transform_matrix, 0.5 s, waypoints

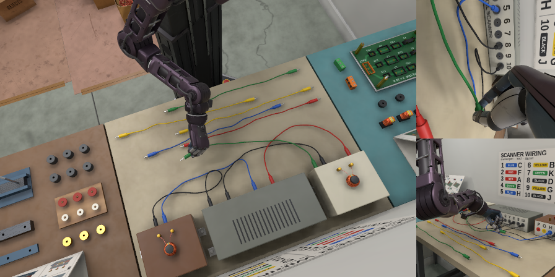R 268 -366 57, -13 -60 -79, 98 -21 0, 1, tips 13 29 105, 13 49 106, 6 37 56, -8 35 50, -18 34 45. Base. Camera 544 -514 965, -28 23 -93, 72 69 -5
matrix: 0.166 0.977 -0.131 0.268 0.770 -0.212 -0.601 -0.366 -0.616 -0.001 -0.788 0.057; gripper: 0.001; thumb: 0.013 0.029 0.105; index: 0.013 0.049 0.106; middle: 0.006 0.037 0.056; ring: -0.008 0.035 0.050; little: -0.018 0.034 0.045
base: 0.000 0.000 0.000

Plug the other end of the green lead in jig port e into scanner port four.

matrix: -0.318 0.916 0.245 0.347 0.722 0.401 -0.563 -0.308 -0.614 -0.002 -0.789 0.062; gripper: 0.000; thumb: 0.014 0.037 0.103; index: 0.014 0.042 0.104
